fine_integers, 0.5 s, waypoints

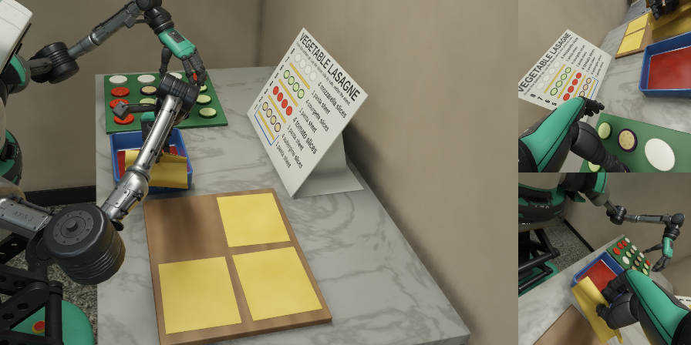R 433 -82 135, 0 0 -100, -19 98 0, 0, tips 16 37 123, 21 52 124, 5 47 125, -12 47 121, -28 89 109. L 554 293 126, 0 0 -100, -66 75 0, 96, tips 15 12 123, 21 -106 124, 4 -106 125, -13 -107 122, -28 -104 102. Base. Camera 317 -1045 771, 28 77 -57, 95 -30 6
43274,-8219,13538,2975,-31225,9,0,1639,3718,12280,2065,5205,12414,546,4730,12531,-1204,4655,12131,-2772,8865,10942,55425,29268,12587,-11087,29393,5,9600,1511,1199,12309,2107,-10567,12423,401,-10621,12529,-1251,-10689,12155,-2811,-10439,10221,0,0,0

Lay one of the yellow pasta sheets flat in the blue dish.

43314,-8593,13806,2962,-31220,36,0,1804,5899,11351,1984,4013,11886,519,3920,12070,-1209,4751,12136,-2744,8857,10966,55419,29283,12585,-11086,29390,8,9600,1511,1199,12309,2107,-10567,12423,401,-10621,12529,-1251,-10689,12155,-2811,-10439,10220,5,-10,0
